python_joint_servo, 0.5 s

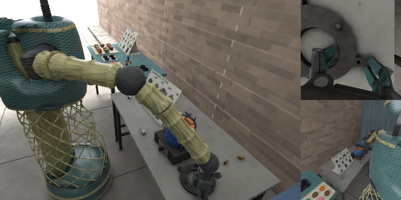R joints 99 24 5 56 -12 -43 -11, 887 -524 14, 0 0 -100, -7 -100 0, 91. Torso joints 705. Base. Camera 630 -1058 892, -1 84 -54, 100 3 3
arm.servo_j([1.734, 0.421, 0.079, 0.986, -0.207, -0.744, -0.184])
arm.gripper.move(0.091)
torso.move(0.705)
base.move(0.000, 0.000, 0.000)

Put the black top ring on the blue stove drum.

arm.servo_j([1.732, 0.415, 0.074, 0.984, -0.209, -0.741, -0.178])
arm.gripper.move(0.051)
